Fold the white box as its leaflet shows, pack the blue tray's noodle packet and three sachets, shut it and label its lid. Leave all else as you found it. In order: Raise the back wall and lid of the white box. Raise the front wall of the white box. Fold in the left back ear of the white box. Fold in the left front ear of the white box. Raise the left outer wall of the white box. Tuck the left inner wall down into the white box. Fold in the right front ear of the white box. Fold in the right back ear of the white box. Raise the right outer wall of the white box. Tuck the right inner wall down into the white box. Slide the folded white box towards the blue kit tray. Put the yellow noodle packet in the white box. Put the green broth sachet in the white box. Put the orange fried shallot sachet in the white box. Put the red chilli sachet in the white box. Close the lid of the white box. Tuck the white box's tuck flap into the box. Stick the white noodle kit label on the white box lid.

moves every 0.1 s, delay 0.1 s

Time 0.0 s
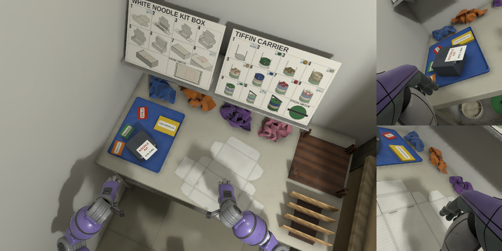C567 R533843312500600500502500600096t515488623i521606624m504606625r487607622e585838255 L417839313500600500499500400096t515512623i521394624m504394625r487393622e373844259

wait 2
R500501500 L500501500
Re501497497 Le499498496
Re501495495 Le498496494
Re502494494 Le498495493
R500502500e502494494 L500502500e498495493
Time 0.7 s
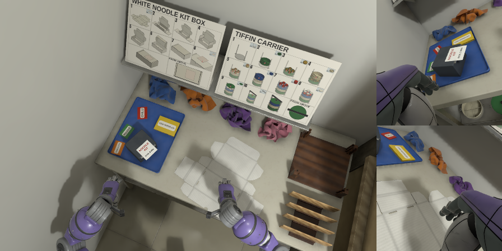C567 R533843312500600500502500600096t515488623i521606624m504606625r487607622e585837254 L417839313500600500499500400096t515512623i521394624m504394625r487393622e373843258

Re502492493 Le497493492
Re502491492 Le497492491
Re502490491 Le497492490
Re502489491 Le497491489
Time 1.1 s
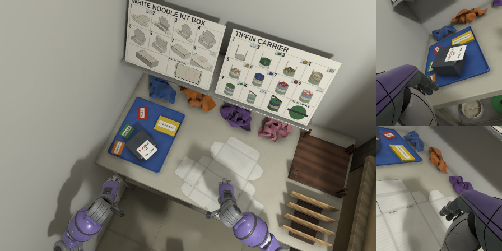C567 R533843312500600500502500600096t515488623i521606624m504606625r487607622e586834251 L417839313500600500499500400096t515512623i521394624m504394625r487393622e372840254

Re502488491 Le497489489
Re502488491 Le497489489
Re502488491 Le497489489
Re502488491 Le497489489
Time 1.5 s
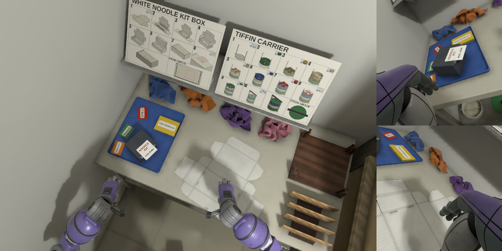C567 R533843312500600500502500600096t515488623i521606624m504606625r487607622e587828247 L417839313500600500499500400096t515512623i521394624m504394625r487393622e371836250

Re501488492 Le498489490
Re501487492 Le498488490
Re501487492 Le498488490
Re501487492 Le498487490
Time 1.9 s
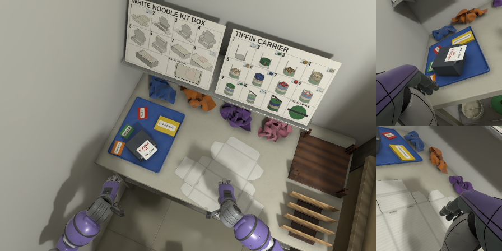C567 R533843312500600500502500600096t515488623i521606624m504606625r487607622e587823243 L417839313500600500499500400096t515512623i521394624m504394625r487393622e370831245

Re501486492 Le498486490
Re500486493 Le499487490
Re500487494 L500500500e499488491
R500499500e500490495 L500499500e500490493
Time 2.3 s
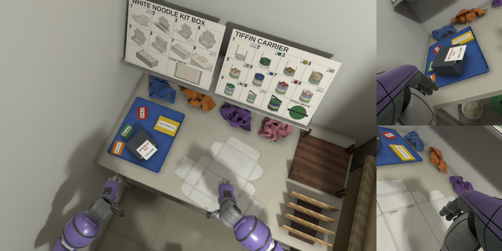C567 R533843312500600500502500600096t515488623i521606624m504606625r487607622e588817240 L417839313500600500499500400096t515512623i521394624m504394625r487393622e369825241

Re500492496 Le500492495
Re500493497 Le500493496
hold
R500498500e500496498 L500499500e500496498
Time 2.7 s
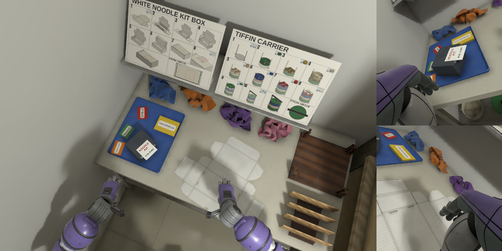C567 R533843312500600500502500600096t515488623i521606624m504606625r487607622e587813238 L417839313500600500499500400096t515512623i521394624m504394625r487393622e369821238

hold
R500499500
hold
hold
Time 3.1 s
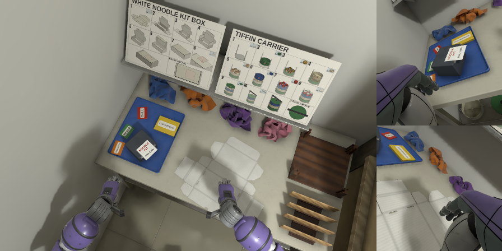C567 R533843312500600500502500600096t515488623i521606624m504606625r487607622e587812238 L417839313500600500499500400096t515512623i521394624m504394625r487393622e369820238

hold
B500500499
R500499500 B500500492
B501501479
B502501464
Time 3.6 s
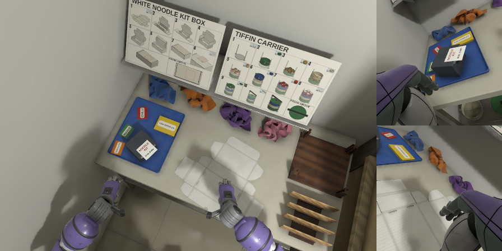C567 R534843312500600500503500600096t515488623i521606624m504606625r487607622e588812237 L418839313500600500498500400096t515512623i521394624m504394625r487393622e369820239

B503502451
B504502440
B504502433
B504502430
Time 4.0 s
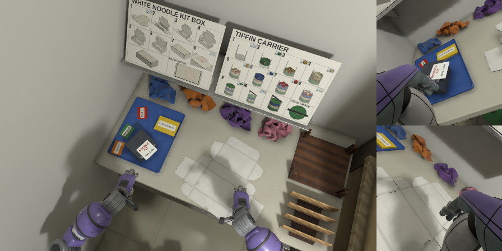C567 R551843303500600500517500599096t515488623i521606624m504606625r487607622e594812222 L437839321500600500484500401096t515512623i521394624m504394625r487393622e378820254

B504502428
B504502433
B504502438
B503502448
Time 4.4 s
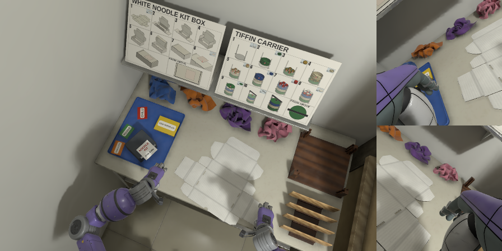C567 R572843289500600500535500594096t515488623i521606624m504606625r487607622e599812198 L463839328500600500466500406096t515512623i521394624m504394625r487393622e395820276

B502502460
B501501475
B501500488
hold
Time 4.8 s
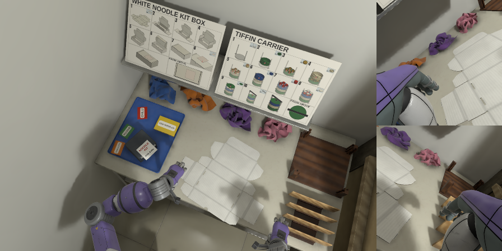C567 R586843274500600500549500587096t515488623i521606624m504606625r487607622e599812183 L485839330500600500452500412096t515512623i521394624m504394625r487393622e407820286

hold
hold
hold
hold
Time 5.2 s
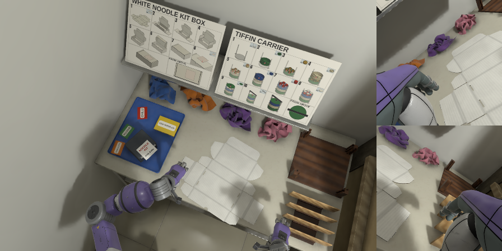C567 R587843274500600500549500587096t515488623i521606624m504606625r487607622e599812183 L485839330500600500451500413096t515512623i521394624m504394625r487393622e407820287

hold
R499500501
R496501502501500502500
R492502504503500505500
R488503507505501508500
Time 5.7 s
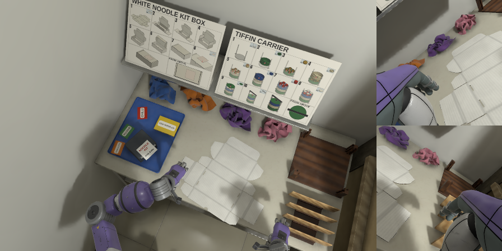C567 R586843274499600500549500587096t515488623i521606624m504606625r487607622e599812183 L485839330500600500451500413096t515512623i521394624m504394625r487393622e407820287

R483504509506501511500e500501499
R479503511507501514500e500500499
R475502512508501517500e499503499
R470502513508502521500e498505499
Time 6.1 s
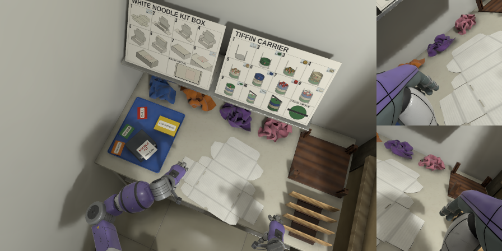C567 R578844278483598509550501586096t515488623i521606624m504606625r487607622e599813183 L485839330500600500451500413096t515512623i521394624m504394625r487393622e407820287

R468499513509503524500e498506498
R465496514510505528500e497507498
R463492514509506532500e497508498
R464487513509506535500e497507498
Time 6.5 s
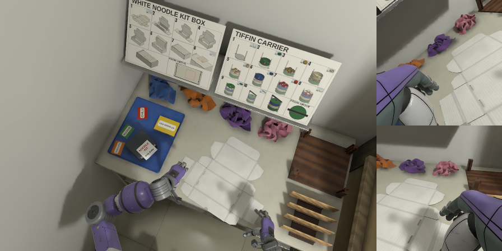C567 R563843285450584523553508585096t515488623i521606624m504606625r487607622e598816182 L485839330500600500451500413096t515512623i521394624m504394625r487393622e407820287

R467483512508507538500e497508496
R470478512507509543500e496509496
R475474511506510546500e496509496
R483472509505510547500e496510496
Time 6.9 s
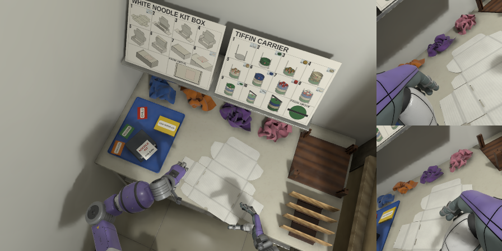C567 R546834291416540538551530581096t515488623i521606624m504606625r487607622e597819182 L485839330500600500451500413096t515512623i521394624m504394625r487393622e407820287

R492469509504511551500e495511496
R503469508503512553500e495510496
R514470507503512556500e494511496
R524473505504512558500e493512497
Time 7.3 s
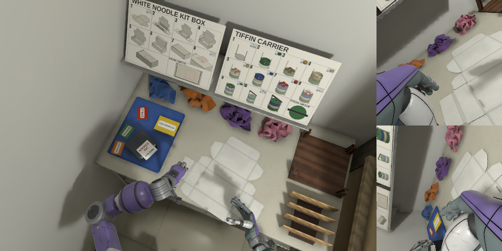C567 R543818295420472553529558576096t515488623i521606624m504606625r487607622e595824180 L485839330500600500451500413096t515512623i521394624m504394625r487393622e407820287

R533476504505512559500e492513499
R539480502507512559500e491514503
R545485500509512560500e490515506
R548492497512512560500e489516509
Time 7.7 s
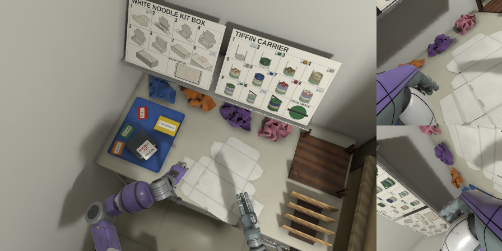C567 R558805298480421558487561578096t515488623i521606624m504606625r487607622e591829180 L485839330500600500451500413096t515512623i521394624m504394625r487393622e407820287

R547503494513512557500e488516511
R546516490514513557500e487517511
R542527486514515555500e486516511
R536538482515517554500e485516512
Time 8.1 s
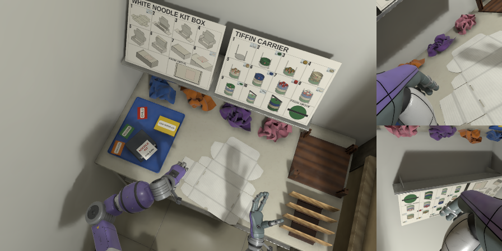C567 R582807295560431540464521591096t515488623i521606624m504606625r487607622e586836184 L485839330500600500451500413096t515512623i521394624m504394625r487393622e407820287

R528546480515518552500e485515512
R521554480515520553500e484514514
R512556486514520554500e483513519
R500550496511517552500e484510522
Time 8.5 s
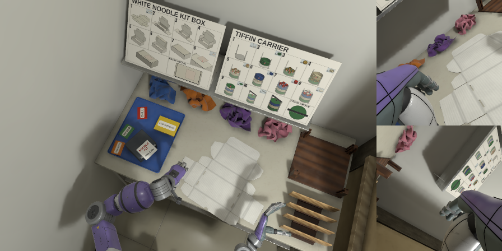C567 R598829285599495509490479597096t515488623i521606624m504606625r487607622e580842189 L485839330500600500451500413096t515512623i521394624m504394625r487393622e407820287

R491538505509513546500e487506522
R484530510508510542500e489503522
R479525512507508538500e490502520
R475519512505506535500e490501518
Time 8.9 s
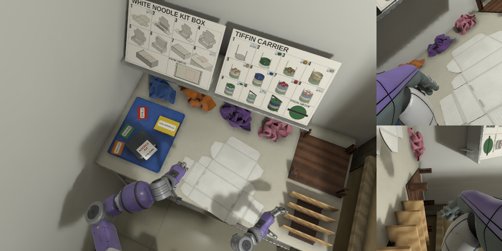C567 R594851285578562493530473592096t515488623i521606624m504606625r487607622e574845198 L485839330500600500451500413096t515512623i521394624m504394625r487393622e407820287

R472513511504506533500e491500517
R470509509503505531500e491500516
R469506508502504529500e492500514
R470503507502504525500e493499513
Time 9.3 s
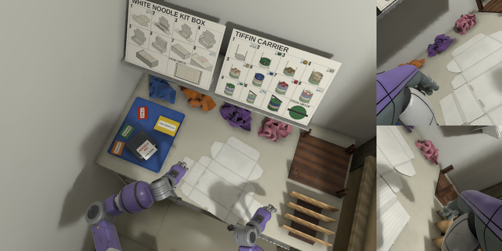C567 R580859290536593492548488587096t515488623i521606624m504606625r487607622e570845205 L485839330500600500451500413096t515512623i521394624m504394625r487393622e407820287

R472500506501503522500e493499511
R475498505500502520500e493499510
R479497504500502517500e495499509
R481496503500501514500e496499507
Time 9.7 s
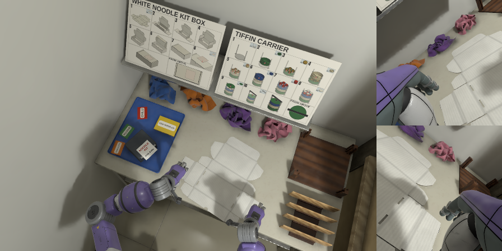C567 R566859292502600492554506584096t515488623i521606624m504606625r487607622e566845210 L485839330500600500451500413096t515512623i521394624m504394625r487393622e407820287

R485496502499501511500e496499506
R488497501499501508500e497499505
R493498501500500505500
R497499500
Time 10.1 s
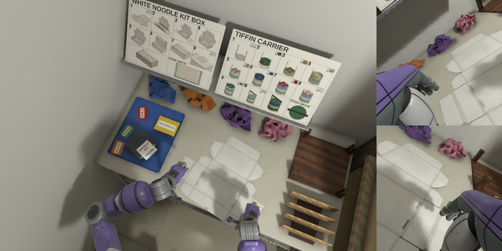C567 R558858293484598491553516583096t515488623i521606624m504606625r487607622e565845213 L485839330500600500451500413096t515512623i521394624m504394625r487393622e407820287

R499500500500500501500
hold
hold
Rt512503501i501507497m500509499r499507498
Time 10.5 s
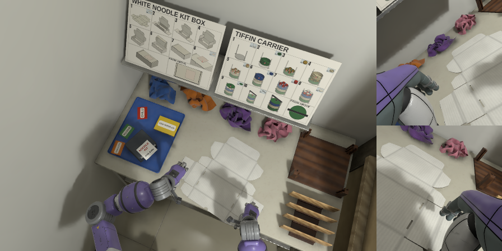C567 R557857293482598491553517583096t515488623i521606624m504606625r487607622e564845213 L485839330500600500451500413096t515512623i521394624m504394625r487393622e407820287

Rt520512501i502508497m500517495r498516493
Rt520524502i503507497m500517495r497516493
Rt515538501i502507497m501517493r497516492
Rt508540497i501507496m501516491r498515490
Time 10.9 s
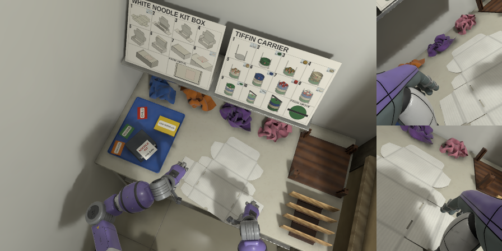C567 R557857293482598491553517583096t535504625i523613621m504623621r485622615e564845213 L485839330500600500451500413096t515512623i521394624m504394625r487393622e407820287

Rt505538493i501507496m500516490r498514489
Rt505528491i501506496m500512492r499514488
Rt505517494i501509494m500508496r499510491
Rt504510495i501509493m500505497r499507494
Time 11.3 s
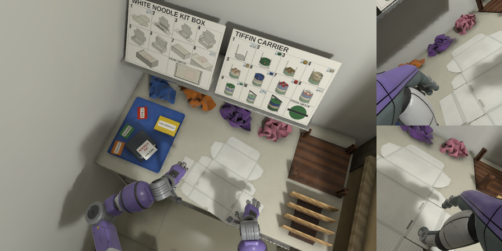C567 R557857293482598491553517583069t543547619i525621617m504641610r483640602e564845213 L485839330500600500451500413096t515512623i521394624m504394625r487393622e407820287

Rt503505496i501510492m500504497
Rt507502496i501511491m500505496
Rt519504490i501512489r500500499
Rt521505488i501511489m500503498r500501498 Lt514507497i501491496m500490498r499490497
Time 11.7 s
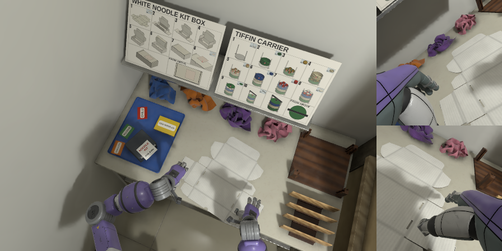C567 R557857293482598491553517583072t550554614i526634606m504647606r482645598e564845213 L485839330500600500451500413096t515512623i521394624m504394625r487393622e407820287

Rt521505487m500503498r500502497 Lt517517492i502493497m500483495r498484493
Rt514503490m500503498r500504495 Lt515519490i503493497m501483495r497484493
Rt508501496m500503498 Lt512514491i502493497m501483493r497484491
Rt503499499m500502498 Lt513507494m500484492r498485490
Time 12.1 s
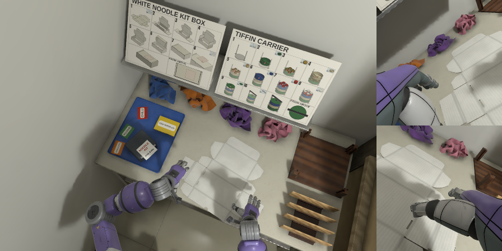C567 R557857293482598491553517583073t575560599i527643597m504652604r482645598e564845213 L485839330500600500451500413096t532528615i523389622m504377621r485377615e407820287

Rt503499500 Lt513502496i501493497m500484491r498486489
Rt503499499r500501499 Lt513501496i501493496m500488492r498487488
Rt502499499 Lt514502494i501494496m500491494r499490491
Rt501500499 Lt514500495i501493496m500494496
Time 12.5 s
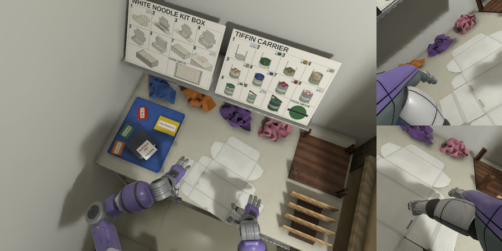C567 R557857293482598491553517583075t578558598i527643597m504653602r482647596e564845213 L485839330500600500451500413096t548532610i524380618m505359611r483359601e407820287

Rt501501499 Lt515499494i501492494m500495497r500498498
Rt500501498r500499500 Lt516499492i501491493m500496497
Rt500501498 Lt516499491i500493494m500496497
Rt500501498r500498502 Lt516498491i501490492m500496497
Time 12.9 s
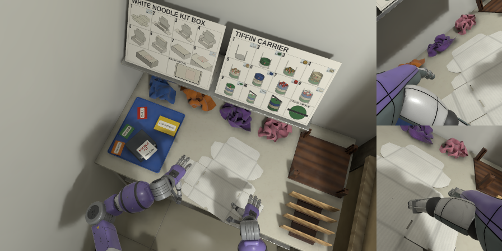C567 R557857293482598491553517583074t579559597i527643597m504653602r482646596e564845213 L485839330500600500451500413096t567530602i526371611m504352606r482355598e407820287

R501502500t500502498 L501503501499500500500t515497490i501490490m500496497
R504510502t499503499 L505519506496501500500t514498488i501491491m500497497
R507519504t499502499 L509536512493502500500t513501485i500495494
R508523506t500502499 L511544516491502500500t511498488i500495494m500499499
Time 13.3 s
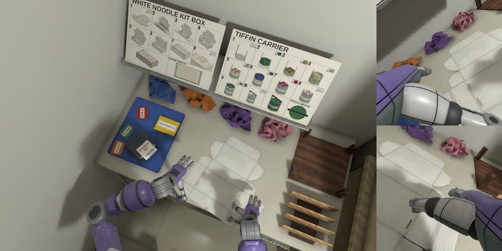C567 R559860294482598491553517583071t578562595i527643597m504653602r482645597e564845213 L487845331500600496450496413096t587525590i526361603m504347602r482355598e408821287

R508523506 L511545516491502500500t509497491
R507524507 L511546515492502500500t508497492i501495494
R506524508t499500501 L511545515494502500500t507497493i501495494
R506523508t499499501 L511543516497501500500t508496490i501495494
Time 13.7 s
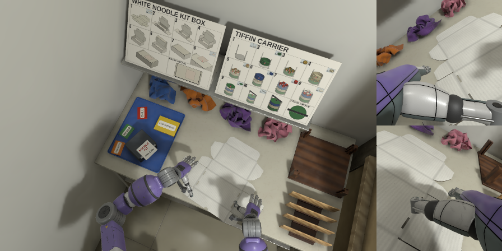C567 R562871297482598491553518583070t579563594i527643597m504653602r482645597e564847211 L491864338499598482448484416096t599522578i526359600m504346602r482355598e416828286

R505523508 L511542516498500500500t510494487
R503520505 L507533510t509494486
R501514502 L502519503t507495488
R500508500 L499509500t507495486
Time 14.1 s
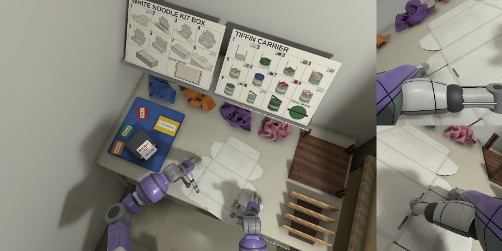C567 R564880299482598491553518583071t578562595i527643597m504653602r482645597e562848211 L495880343499598479447482417096t610514564i527354595m504346602r482355598e424832286

Li500501500
R500502500 L500502500t505495489m499502502
Rt500499500m500498503 Lt505494485i500502502m498504504
R499501499m500496505 L500501498t505494484m498505505
